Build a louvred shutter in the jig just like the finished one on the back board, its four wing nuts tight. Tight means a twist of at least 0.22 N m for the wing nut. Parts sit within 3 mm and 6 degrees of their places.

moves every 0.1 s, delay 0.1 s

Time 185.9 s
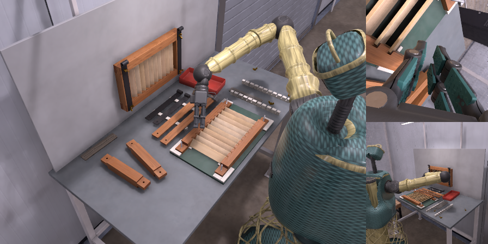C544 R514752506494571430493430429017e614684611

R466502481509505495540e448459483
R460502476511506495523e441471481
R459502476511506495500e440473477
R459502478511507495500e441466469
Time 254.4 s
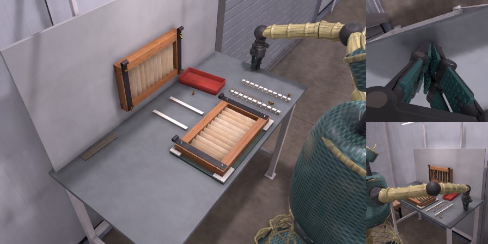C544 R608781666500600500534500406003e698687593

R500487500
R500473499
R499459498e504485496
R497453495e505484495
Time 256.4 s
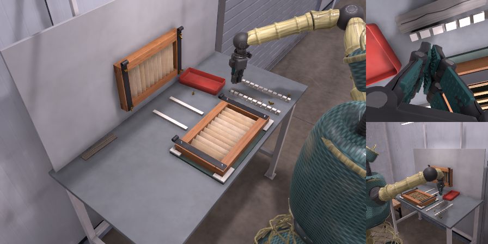C544 R565756592500600500535500406003e680662586

R474503456e472492496
R477507462e474496497
R486513475e482502500
R493516488
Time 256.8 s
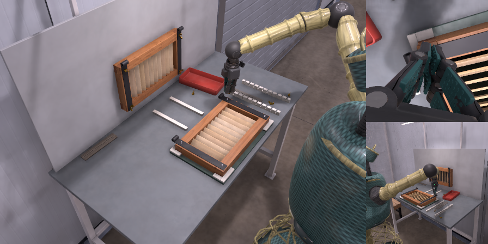C544 R556759576500600500535500406003e669660585

R498511495
hold
hold
hold
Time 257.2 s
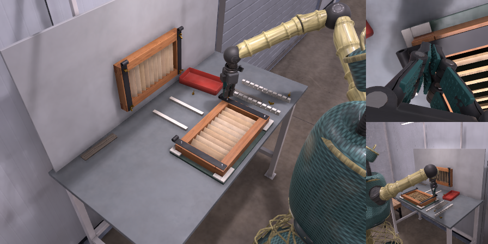C544 R555762574500600499535500406003e667661585

hold
R500500501
R500500501
hold
hold
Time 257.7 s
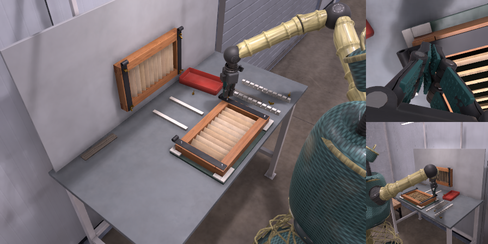C544 R555762575500600499535500406003e667661585

R500502500
R500504499
R499505499
R499504500
R500504500
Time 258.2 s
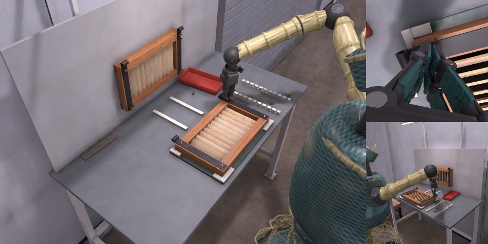C544 R555764575500600499535499406003e667661586

R500504500
R500503500
hold
R500501500501500500500
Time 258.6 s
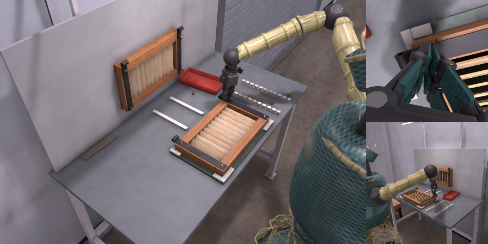C544 R555765575500600499535500406003e666662586

hold
hold
R500501500500520500500e499498499
R500501500500541500500
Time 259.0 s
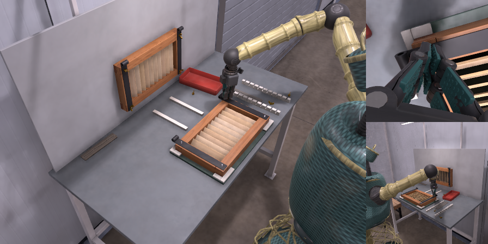C544 R555765575500600500523500403003e666661585

R500501499500547500500
R500501499499548500500e493486492
R500501499499548500500
R500501499500544500500e493486492
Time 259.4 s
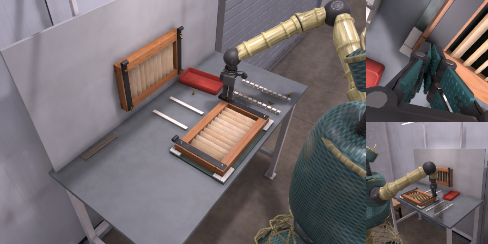C544 R555765575499600500452499412003e663654581

R500499499500528500500
R500498499
hold
hold
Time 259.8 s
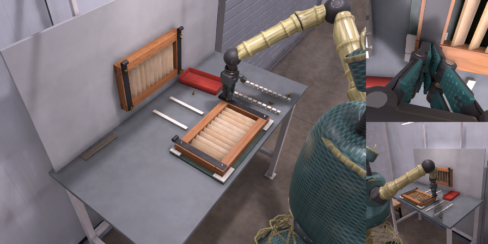C544 R555765575499600500432499426003e663652580

R499498499500500499518
R499498499500500500540
R500494499500500500540
R501491500500496500534
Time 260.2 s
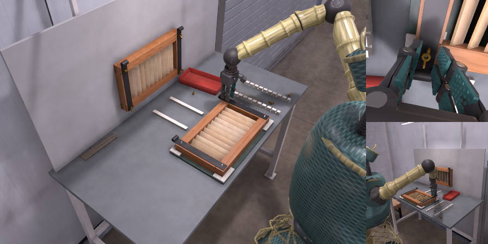C544 R555764575500600500432500426045e662651580

R500493500500477500500e506507504
R500497499500457500500e508516509
R500499500500450500500
R500499500501450500500e507516509
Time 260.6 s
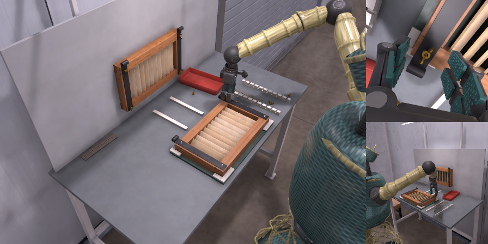C544 R555762575500600500480500402060e666656583

R500498499501450500500
R500499499500449500500e506516508
R500499500500449500500
R500500500500450500500e505515507
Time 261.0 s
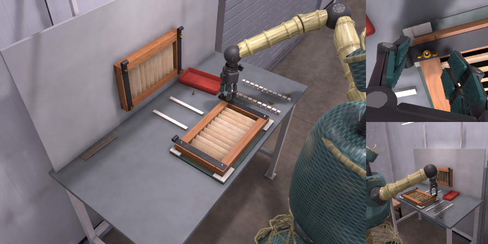C544 R555762575500600500555500416060e668662586

R497498500499464502500
R495499501497485505500
R492498502495497509500
R490497502492499512500
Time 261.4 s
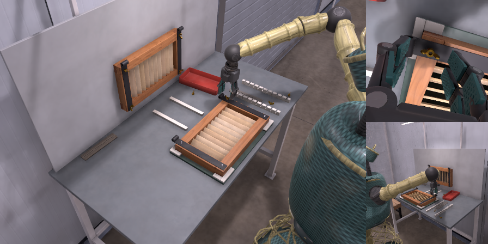C544 R553761575493600495579503439060e672668588

R489497503491499513500e522524509
R488497504491499514500
R487497504491499514500
R487496503490499515500
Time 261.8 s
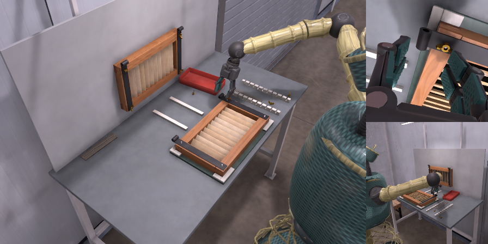C544 R548759577474595481579510440060e681677592

R488497503491498514500
R490499504492499513500
R492502503494500510500
R495507501496500506500
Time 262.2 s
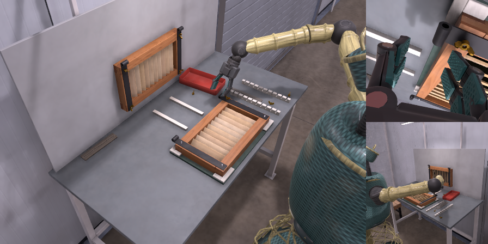C544 R543759578458585470578517440060e686687594

R501507505e506512502
R507503511e509509501
R513500511
R517499507
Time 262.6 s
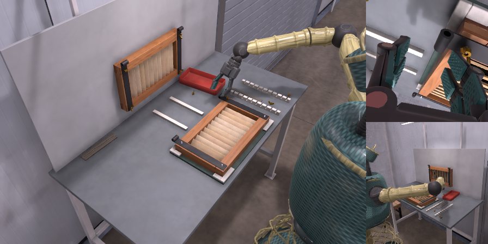C544 R546761581456584468577518439060e690690595

R517496497
R513492487
R504497482
R495506482
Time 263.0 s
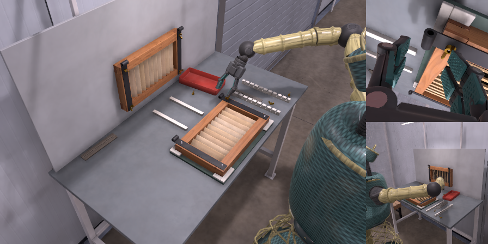C544 R551759577455584469577518439060e695689594

R487508488
R483504496e483504503
R483500504e485503502
R488500511e489501501
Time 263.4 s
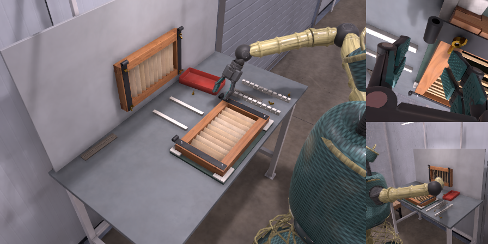C544 R545761575456584468578517439061e689689594

R495500517e497504501
R504500518
R512500513
R517499507
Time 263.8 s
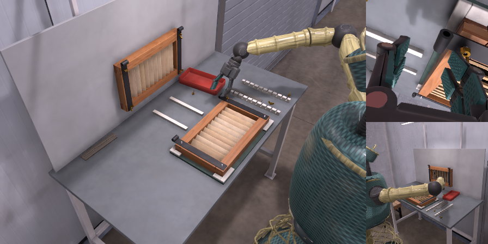C544 R545761581456584468577517439060e690691595

R518496498
R514492488
R504496482
R494505482
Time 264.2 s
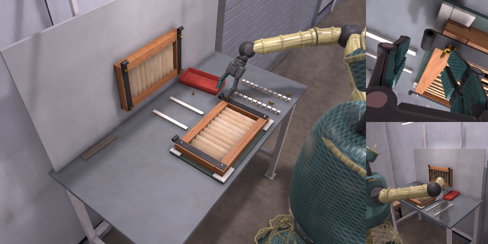C544 R551759577455584469577518439060e695689594

R487508488
R484505496
R484500504e485503502
R488499511e490506502
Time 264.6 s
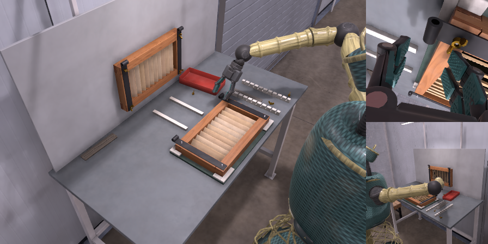C544 R545761575456584468578518439061e689689594

R495500516
R504501518
R512500513
R517498507
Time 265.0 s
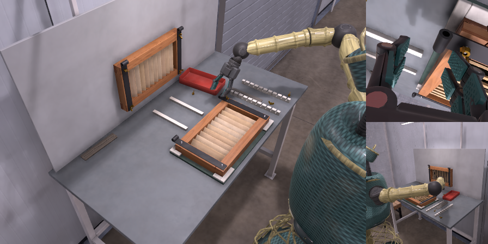C544 R545761580456584468577517439060e689690595

R518496500
R516492491
R509493489
R502497493
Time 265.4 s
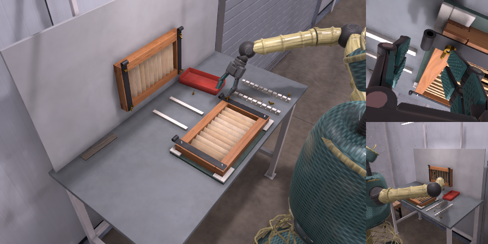C544 R552759578455584469577518439060e696689594

hold
R499500500
hold
hold
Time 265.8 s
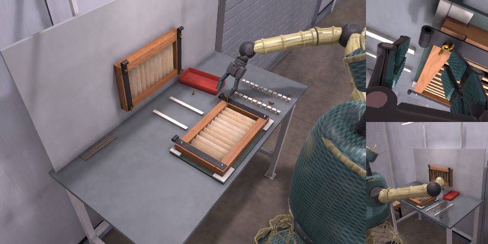C544 R552759578456584468577518439060e696689594

hold
R499499499
hold
hold
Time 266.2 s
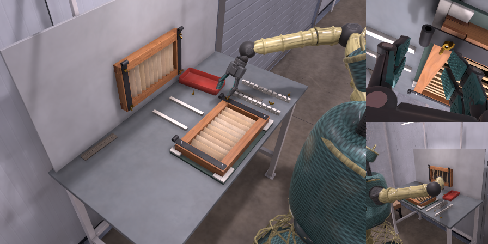C544 R551758578456584468577518439060e696689594

R496505492
R491510486e491504502
R486508489
R483502498
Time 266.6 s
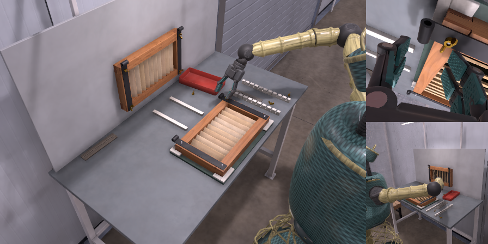C544 R548761574456584468577518439060e692689594

R485500506
R490500513
R498500518
R506500517
